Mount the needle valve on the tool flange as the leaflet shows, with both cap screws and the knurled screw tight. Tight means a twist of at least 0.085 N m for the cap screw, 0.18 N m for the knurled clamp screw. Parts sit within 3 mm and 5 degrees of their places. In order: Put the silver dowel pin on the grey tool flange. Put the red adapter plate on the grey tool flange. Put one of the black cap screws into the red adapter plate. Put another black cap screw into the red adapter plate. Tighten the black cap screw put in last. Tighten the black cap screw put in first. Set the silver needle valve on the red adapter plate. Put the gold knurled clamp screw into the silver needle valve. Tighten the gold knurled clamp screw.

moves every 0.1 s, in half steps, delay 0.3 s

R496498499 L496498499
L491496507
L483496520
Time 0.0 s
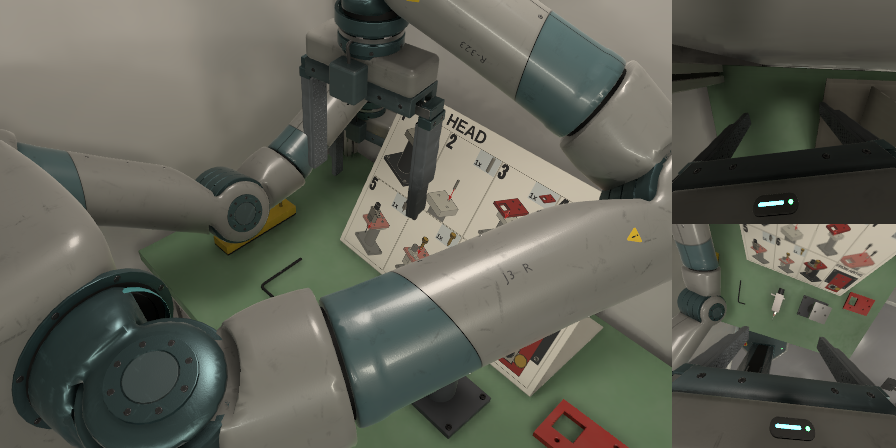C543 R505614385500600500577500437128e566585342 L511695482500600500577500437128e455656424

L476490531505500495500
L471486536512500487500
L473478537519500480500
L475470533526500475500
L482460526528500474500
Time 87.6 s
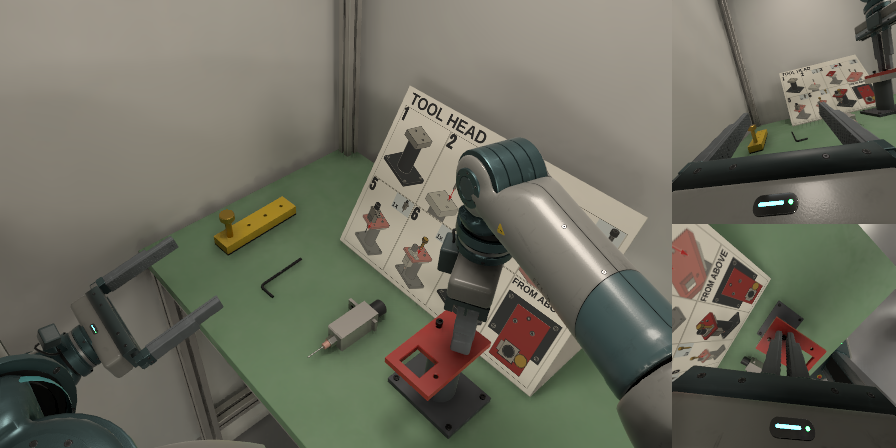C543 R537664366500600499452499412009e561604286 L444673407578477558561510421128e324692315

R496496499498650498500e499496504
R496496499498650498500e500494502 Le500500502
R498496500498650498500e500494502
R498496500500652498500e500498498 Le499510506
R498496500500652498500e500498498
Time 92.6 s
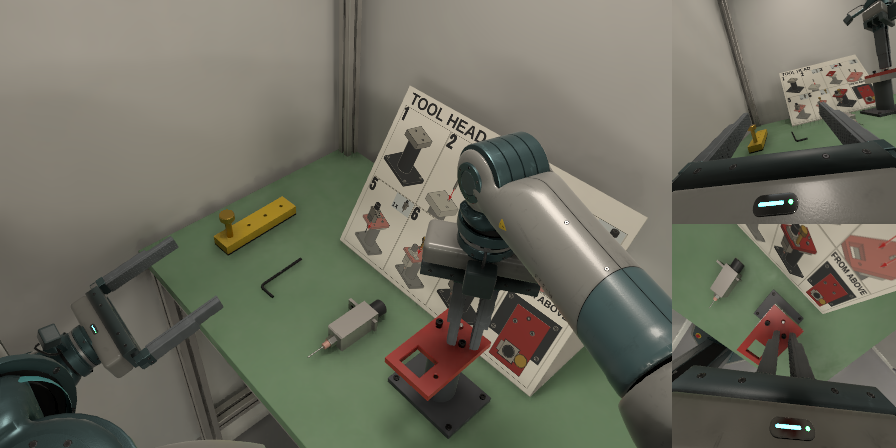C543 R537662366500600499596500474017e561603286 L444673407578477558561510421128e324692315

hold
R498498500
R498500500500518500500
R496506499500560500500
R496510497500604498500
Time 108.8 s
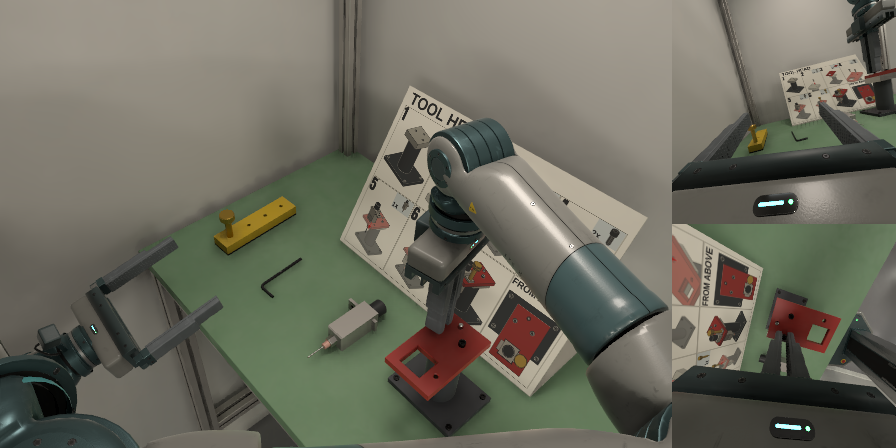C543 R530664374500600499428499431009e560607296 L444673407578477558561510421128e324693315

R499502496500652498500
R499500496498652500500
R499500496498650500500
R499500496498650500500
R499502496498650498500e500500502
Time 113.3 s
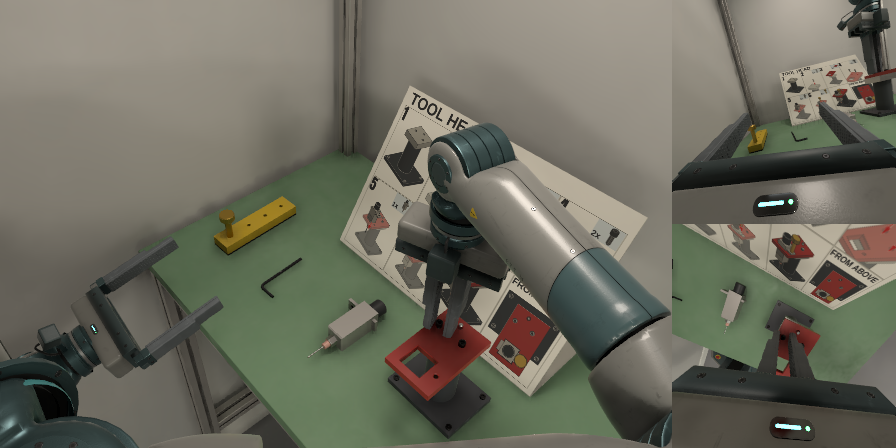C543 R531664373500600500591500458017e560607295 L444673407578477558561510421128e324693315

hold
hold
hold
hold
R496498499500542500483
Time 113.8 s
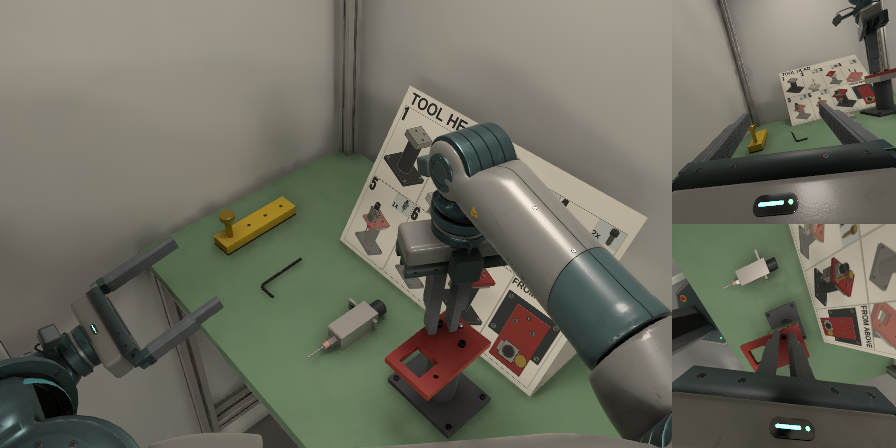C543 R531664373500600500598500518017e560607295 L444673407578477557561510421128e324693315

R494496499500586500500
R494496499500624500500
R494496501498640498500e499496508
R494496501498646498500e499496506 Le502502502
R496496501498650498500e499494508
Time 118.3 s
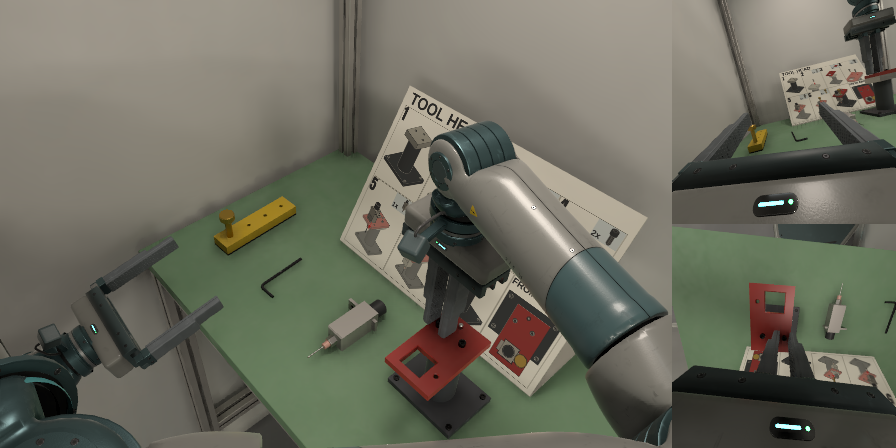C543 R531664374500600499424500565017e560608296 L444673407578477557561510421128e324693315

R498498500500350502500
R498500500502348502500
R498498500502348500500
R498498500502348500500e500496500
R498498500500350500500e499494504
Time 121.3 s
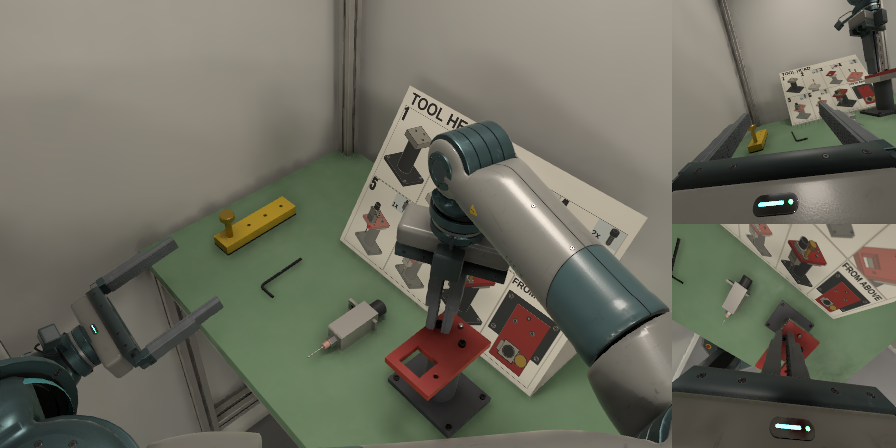C543 R530664374500600500589500454008e560607296 L444673407578477558561510421128e324693315

R499496496498650500500
R499496496500650498500
R499496496498650498500e500498500
R499496496498652498500e500496502
R499496496498652500500e500496500
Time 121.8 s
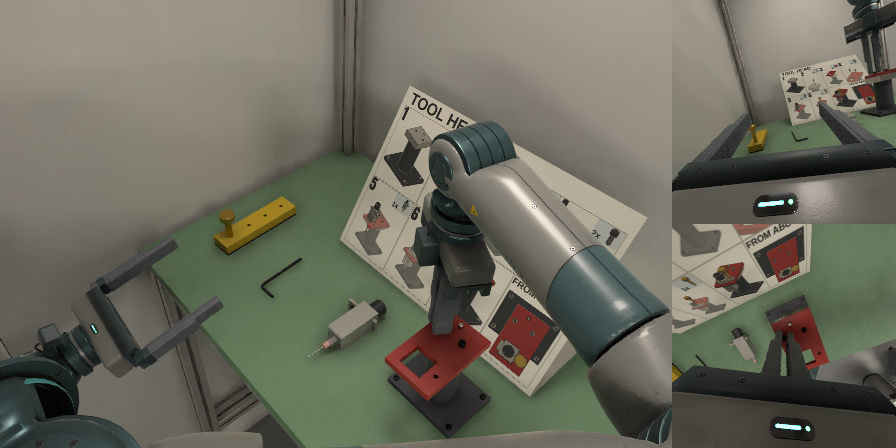C543 R531664374499600499504499400008e560607296 L444673407578477558561510421128e324693315

R499496494498652498500e500498500
R497496494498652498500
R497496495498650498500
R497496495498650500500
R497494495498650500500
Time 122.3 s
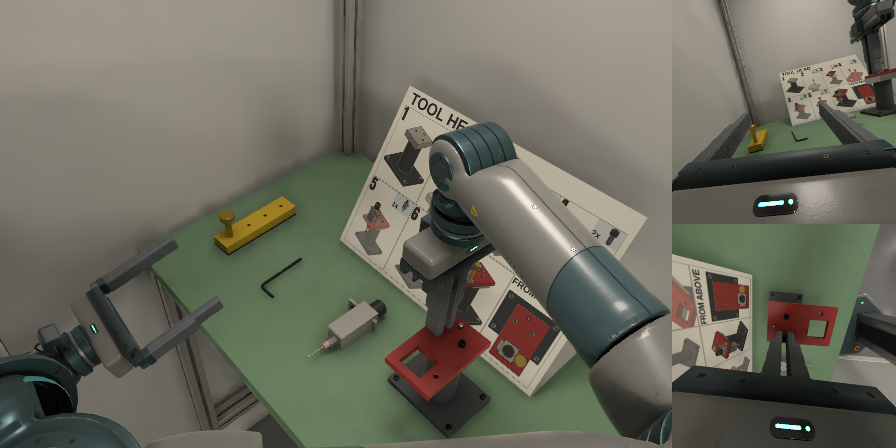C543 R530664374499600500415499448008e560607295 L444673407578477558561510421128e324693315

R497494495498652500500e499496504
R497494495498652498500e499494504
R495494495498652498500e500494502 Le499508506
R494494497498652498500e499498506
R494494497498650500500e499498504 Le499508506
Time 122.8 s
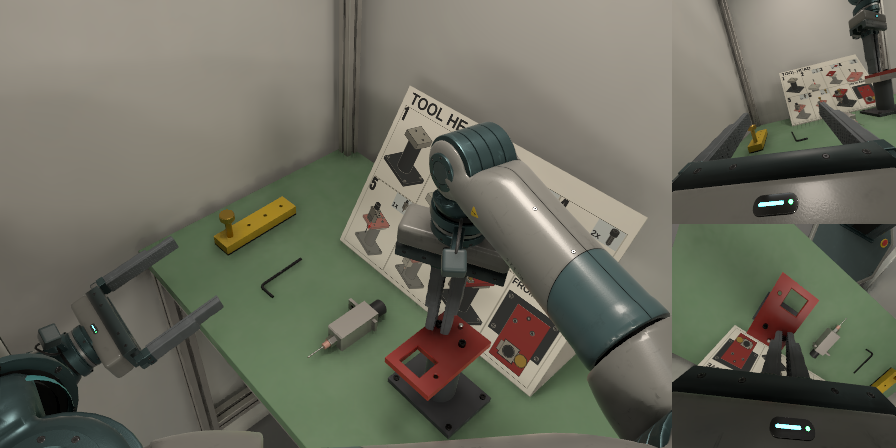C543 R530664374499600500413499549008e560608295 L444673407578477558561510421128e324692315

R496494497498650500500
R496494497498650500500
R496496497498652500500
R496496497498648500500
R498496498498614500500
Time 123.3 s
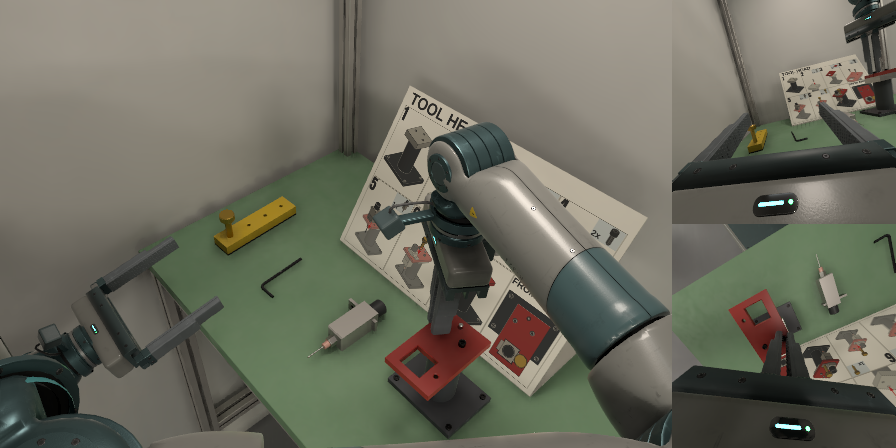C543 R530664374500600500500500600008e560607295 L444673407578477558561510421128e324693315

hold
R497494495498528500500
hold
hold
hold
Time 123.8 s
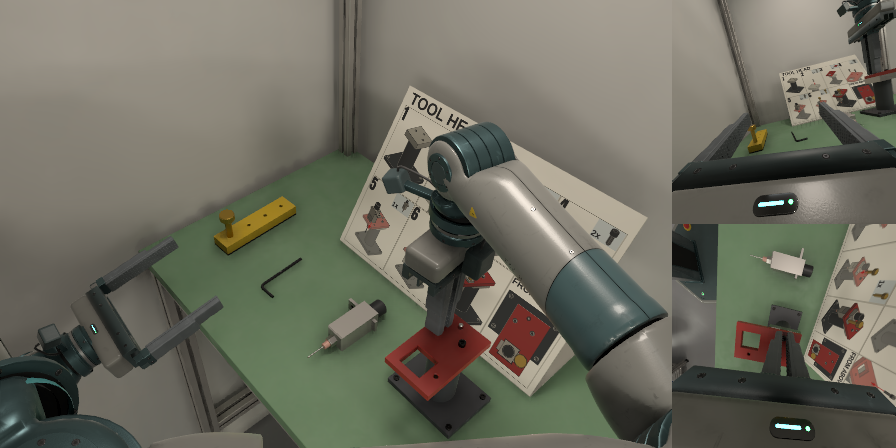C543 R530664374500600500572500570008e560608295 L444673407578477557561510421128e324693315

hold
R496494497500452500515e500492502
R496494497500404500509
R498496498500366500500
R498500500500354500500
R500500502500350500500
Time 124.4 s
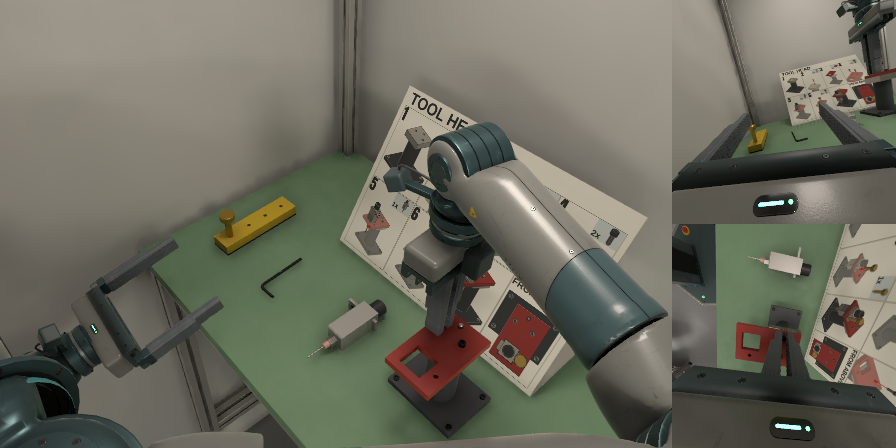C543 R530664374500600500570500571016e560608295 L444673407578477557561510421128e324693315

R498498502500350500500
R498498500500350500500e499496504
R496498499500350500500e502494500
R498498500500348500500e500494500 Le499506504
R498498498500348502500
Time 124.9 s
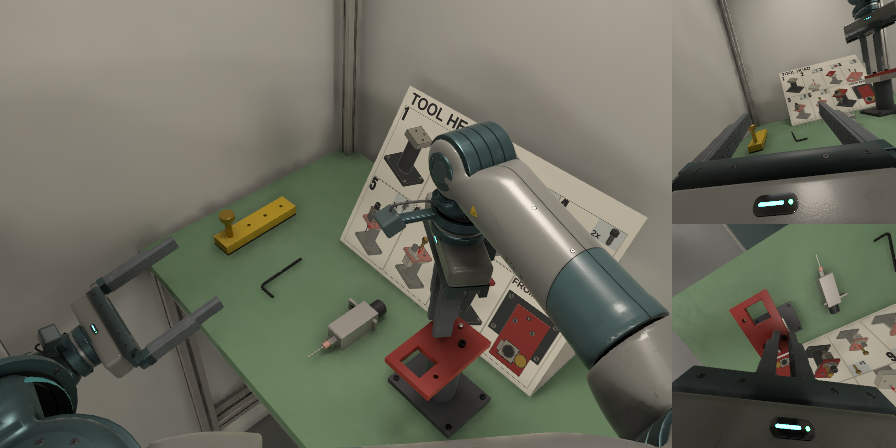C543 R530664374499600500480500598017e560608296 L444673407578477558561510421128e324693315

R498496500500348502500
R496498497500350502500
R496498497502350500500
R496498497502348500500e500498498
R498498498500348500500e500496498 Le502502502
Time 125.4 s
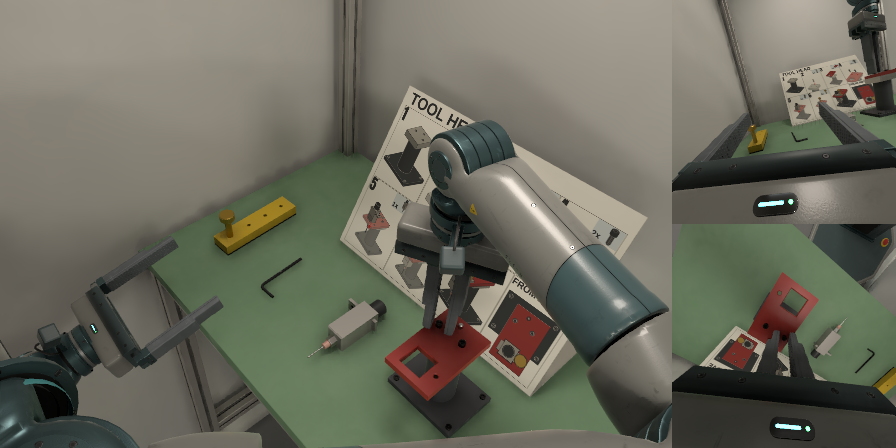C543 R530664374500600499405500530017e560607296 L444673407578477557561510421128e324693315

R498498500500348502500e500496502
R498498502500350502500e500498502
R498498502500350502500e500500502
R496498501500350500500e499500504
R496498499500348500500
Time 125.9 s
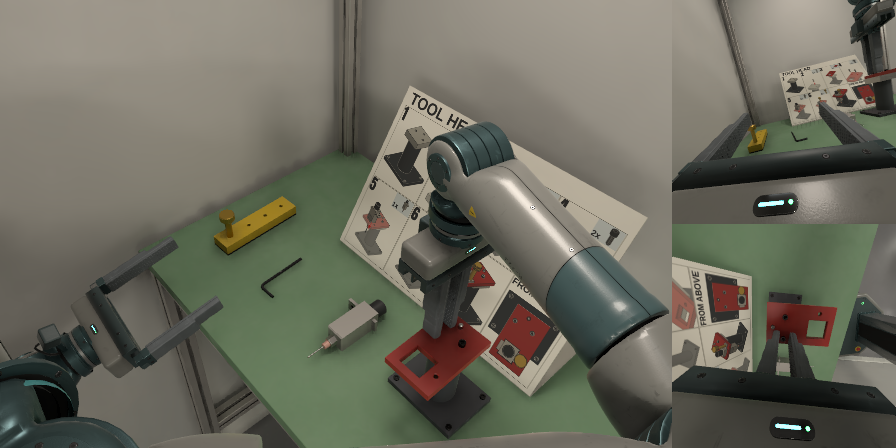C543 R530664373500600499427499432017e560607296 L444673407578477557561510421128e324693315

R496498499500356500500
R498498500500396500500
R498498500500442500500
hold
hold
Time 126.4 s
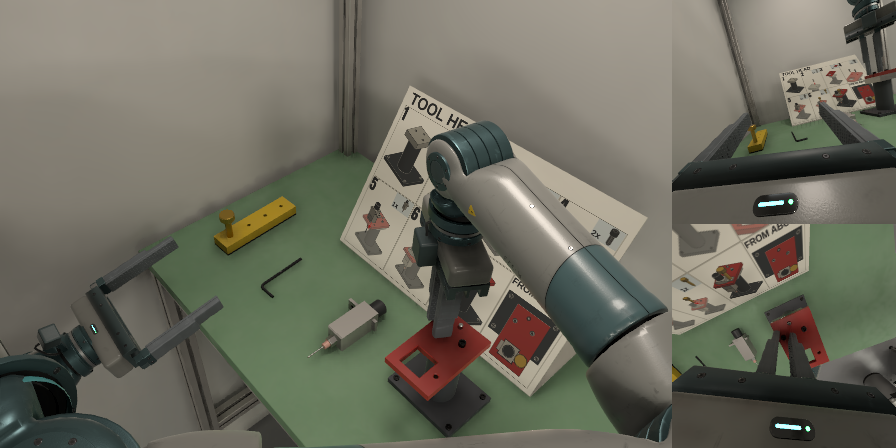C543 R530664374500600499523499403017e560607296 L444673407578477557561510421128e324692315

hold
hold
R498496500500546500483
R498494500500594500500
R498492500500632500500e500494502
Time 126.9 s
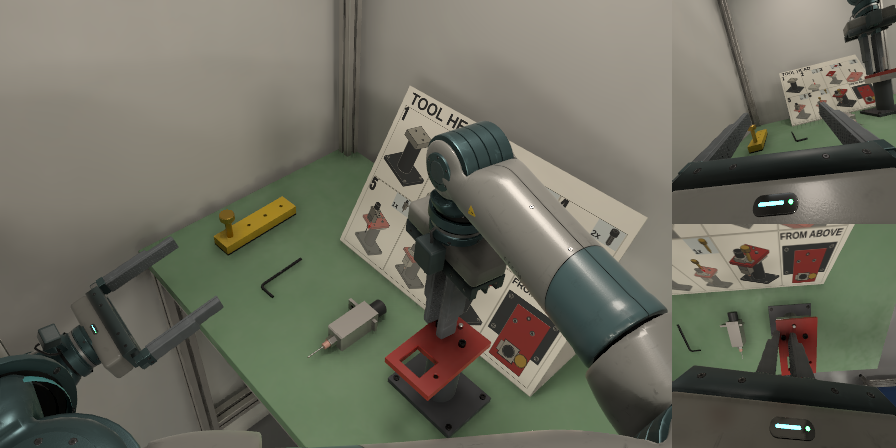C543 R530664374500600499547499412017e560607296 L444673407578477558561510421128e324692315

R498492500500646498500e500492502
R498492500500650498500e500492502 Le499508506
R498492500500650498500
R498492498500650498500
R496492497500650498500
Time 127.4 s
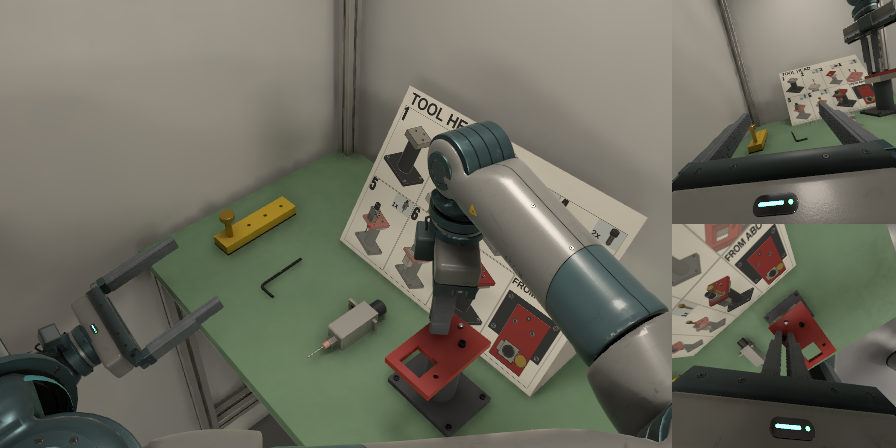C543 R530664374500600499479499402009e560607296 L444673407578477558561510421128e324692315

R496492497498652498500
R496492497498652498500e499496504
R496492497498652500500e499494504
R496492497500650500500e500494500
R496492497500650498500e500498500
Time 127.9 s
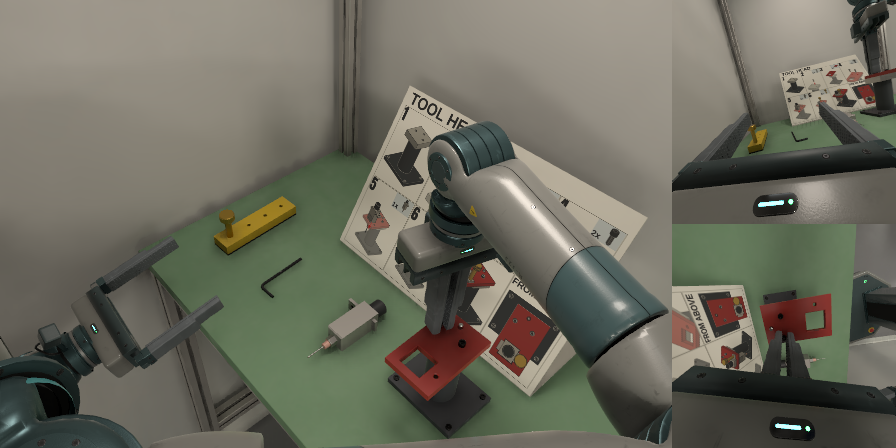C543 R530664374500600499404499471009e560608296 L444673407578477557561510421128e324693315

R496492497498650498500
R498492498498652498500
R498492498498652500500
R498492498500652500500e500496500
R498492498500650498500
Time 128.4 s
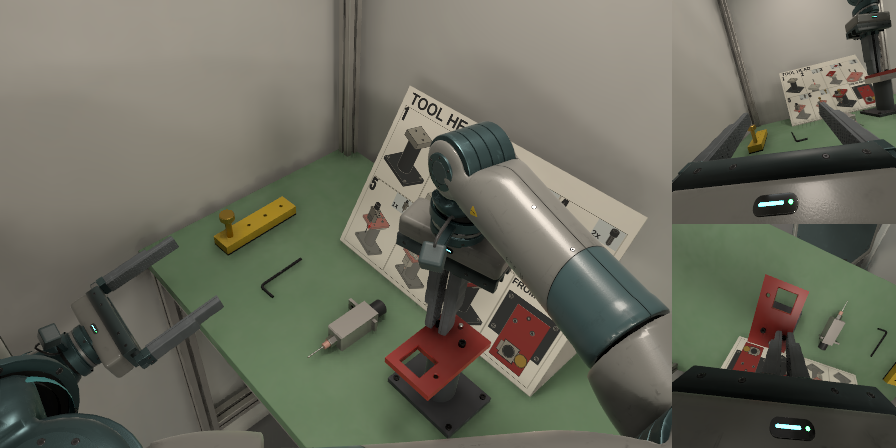C543 R530664374500600500427500569009e560607295 L444673407578477557561510421128e324693315

R498494498498650498500
R498492498498650498500
R498492498498644500500
R498492498498604498500
R498494498500560500500
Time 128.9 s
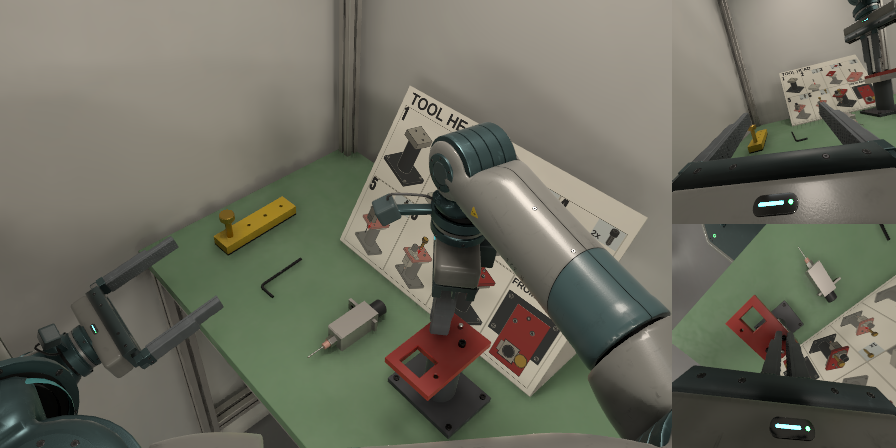C543 R530665374499600500525500597009e560608295 L444673407578477558561510421128e324693315

hold
R498494500500508500500
hold
hold
R498494500500452498514e499492504
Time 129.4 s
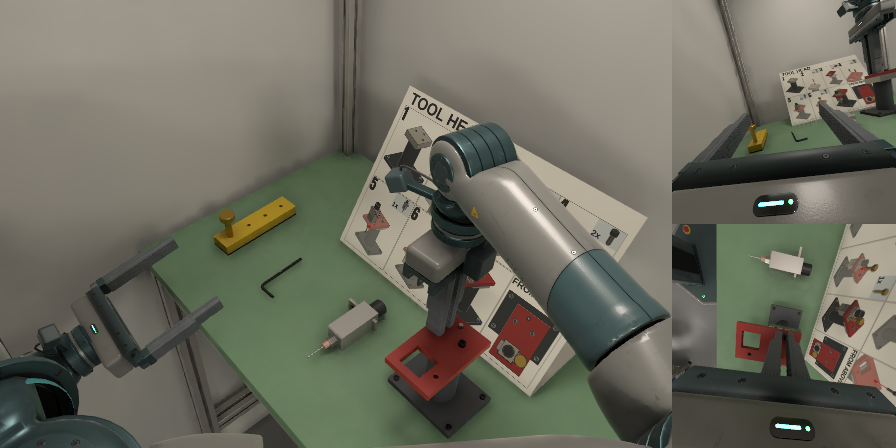C543 R531664374499600500573501569008e560608295 L444673407578477557561510421128e324693315

R498494500500406500509e499492504
R496496499500368500500e499494504
R494500499500354500500e499500504
R494500499500350500500e499500504
R494498499502348500500
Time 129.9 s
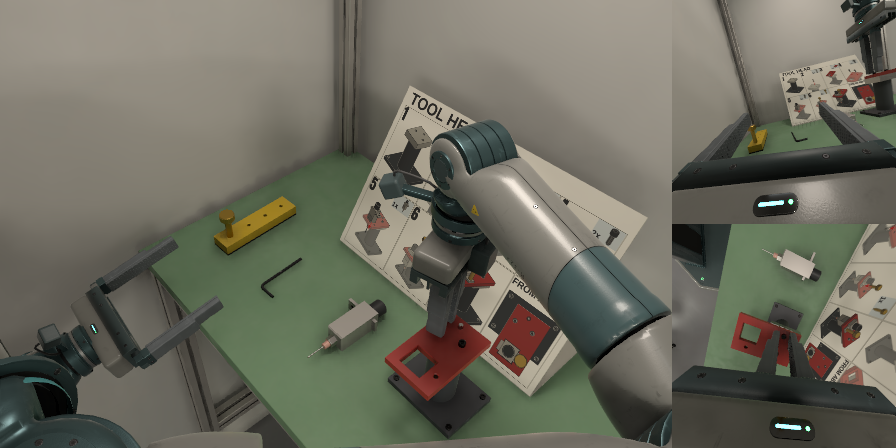C543 R531664374499600500550501586017e560607295 L444673407578477557561510421128e324693315

R496496499502348500500
R496498497500350500500
R498498498500350500500
R498498500500350500500
R498498500500348502500e500496502
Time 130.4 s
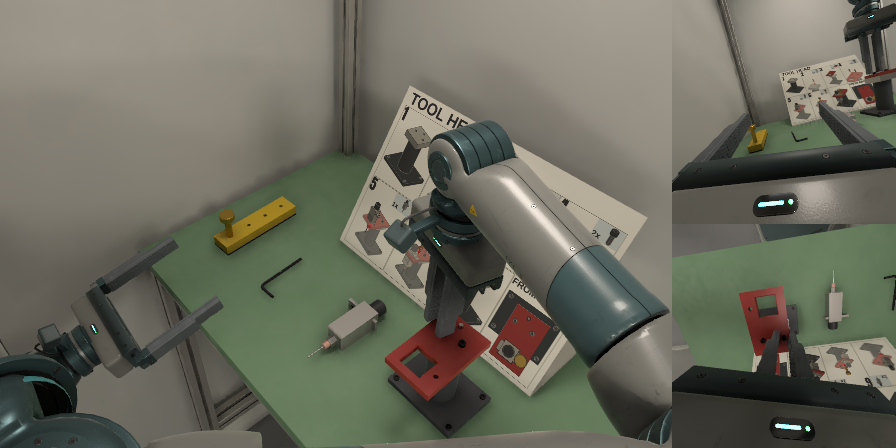C543 R530664374500600500450500587017e560607295 L444673407578477557561510421128e324692315

R498498500500348502500e500494502 Le499508504
R496498499500348502500e499494504
R496498499502350500500 Le499508506
R496496499502350500500
R498498500502350500500
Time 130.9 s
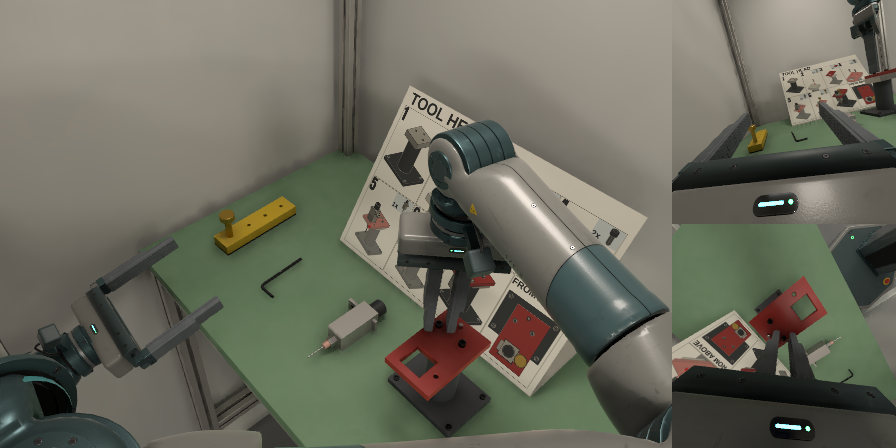C543 R530664373500600499400500499017e560607296 L444673407578477558561510421128e324692315

R498498500500348500500e500496502
R498498500500348500500
R496498499500348500500
R496496499500350500500
R498494500500350500500
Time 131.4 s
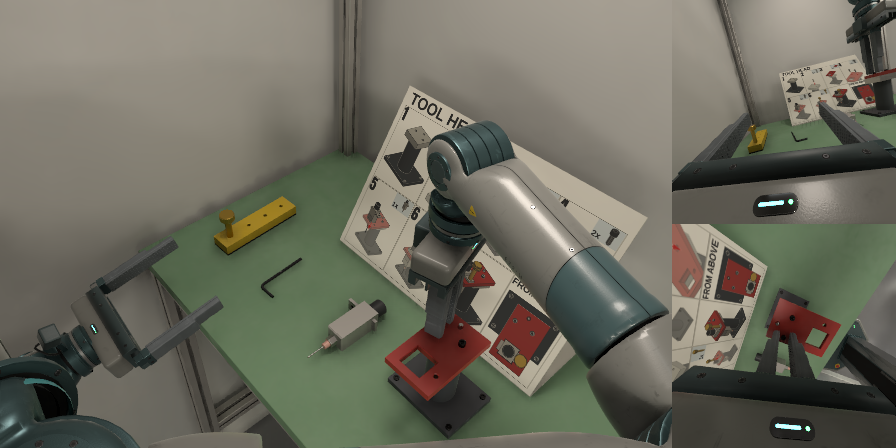C543 R530664373500600500452500412017e560608296 L444673407578477557561510421128e324693315

R498492500500350500500
R498490500500348500500
R498490500500348500500e499492504
R498490500500352500500e499490504
R498492500500388500500
